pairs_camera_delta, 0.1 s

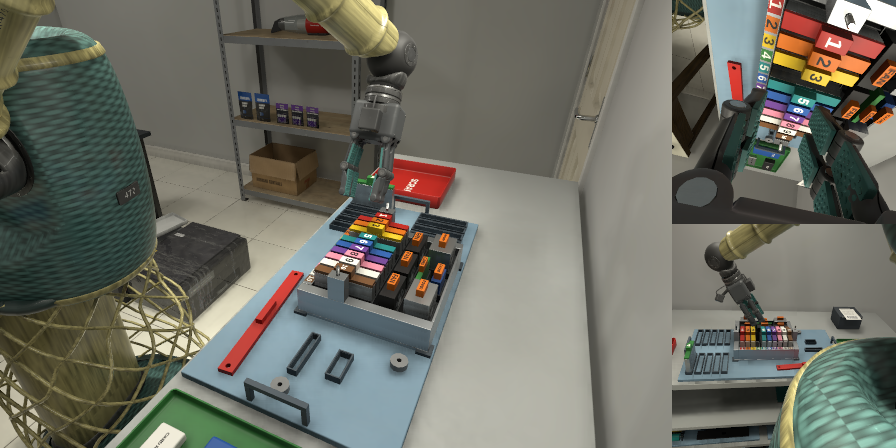R 48 -61 720, -21 98 5, 90 21 -38, 43. Base. Camera 1372, -1 -86 -51

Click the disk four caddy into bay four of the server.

position x=+7 y=-23 z=+39 rotation rx=+0.1 ry=+0.0 rz=+0.1 | base forward=+0 left=+0 turn_left=+0.0
